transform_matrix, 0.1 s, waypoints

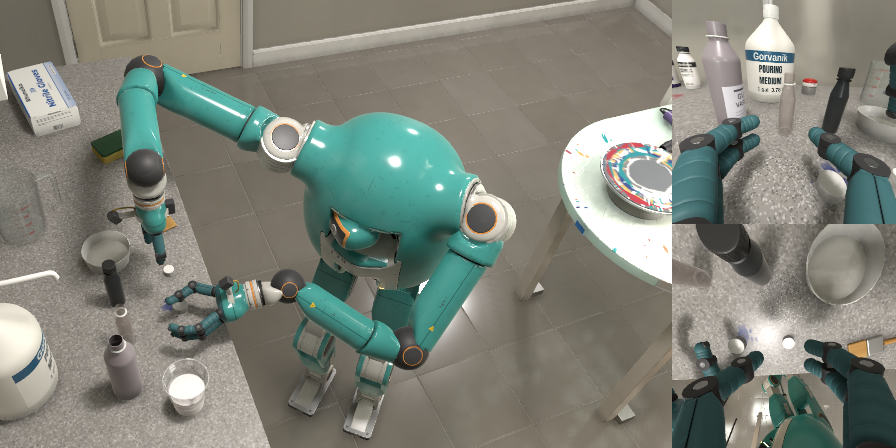R 366 -382 109, 0 -1 -100, -71 -70 1, 44, tips 0 -31 146, 12 30 146, -12 30 146. L 472 -277 69, 61 -78 -15, -79 -62 1, 53, tips 0 36 146, 12 -34 147, -12 -34 147. Camera 1098 207 1246, -64 -18 -75, -38 92 10
right matrix: 0.703 -0.711 0.000 0.366 -0.711 -0.703 -0.007 -0.382 0.005 0.005 -1.000 0.109; gripper: 0.044; thumb: 0.000 -0.031 0.146; index: 0.012 0.030 0.146; middle: -0.012 0.030 0.146
left matrix: 0.103 -0.788 0.607 0.472 -0.110 -0.616 -0.780 -0.277 0.989 0.013 -0.150 0.069; gripper: 0.053; thumb: 0.000 0.036 0.146; index: 0.012 -0.034 0.147; middle: -0.012 -0.034 0.147

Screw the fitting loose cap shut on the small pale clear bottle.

right matrix: 0.844 -0.536 0.001 0.360 -0.536 -0.844 -0.005 -0.379 0.003 0.004 -1.000 0.088; thumb: 0.000 -0.032 0.146
left matrix: 0.103 -0.788 0.607 0.472 -0.110 -0.616 -0.780 -0.276 0.989 0.013 -0.150 0.069; gripper: 0.054; index: 0.012 -0.035 0.147; middle: -0.012 -0.036 0.147
